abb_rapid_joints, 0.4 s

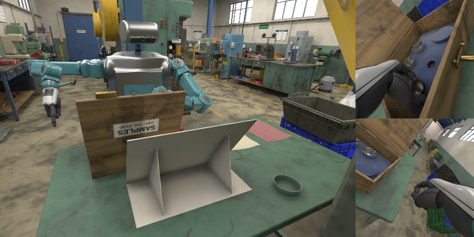R joints 89 95 -75 132 70 -64 43, 418 -386 159, 0 0 -100, 100 -2 0, 0, tips 33 78 95, 29 110 121, 6 40 64. L joints 58 25 -65 121 27 -92 56, 454 40 45, 0 1 -100, -94 33 0, 37, tips 15 -19 124, 21 -72 126, 4 -70 126. Torso joints 280. Base. Camera 1305 -43 502, -90 22 -38, 23 97 2
T_ROB_R: MoveAbsJ [89.1,95.4,-75.3,132.1,70.0,-64.5,42.7], vmax, fine, tool0;
T_ROB_R: g_MoveTo 0.0;
T_ROB_R: Set_thumb [32.7,77.8,94.7];
T_ROB_R: Set_index [29.2,110.3,121.4];
T_ROB_R: Set_middle [5.5,40.4,64.0];
T_ROB_L: MoveAbsJ [58.2,25.3,-65.3,120.9,27.3,-91.8,55.6], vmax, fine, tool0;
T_ROB_L: g_MoveTo 37.0;
T_ROB_L: Set_thumb [14.7,-19.1,124.4];
T_ROB_L: Set_index [21.4,-72.3,125.6];
T_ROB_L: Set_middle [3.9,-70.0,125.6];
Set_torso [279.7];
Set_base [0.0,0.0,0.0];

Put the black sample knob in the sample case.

T_ROB_R: Set_thumb [32.9,78.0,95.0];
T_ROB_R: Set_index [29.0,110.7,121.1];
T_ROB_R: Set_middle [5.5,40.6,64.0];
T_ROB_L: MoveAbsJ [58.1,25.3,-65.3,120.9,27.4,-91.8,55.6], vmax, fine, tool0;
T_ROB_L: g_MoveTo 50.0;
T_ROB_L: Set_thumb [14.7,-11.2,124.3];
T_ROB_L: Set_index [21.4,-81.5,125.6];
T_ROB_L: Set_middle [3.9,-82.2,125.6];
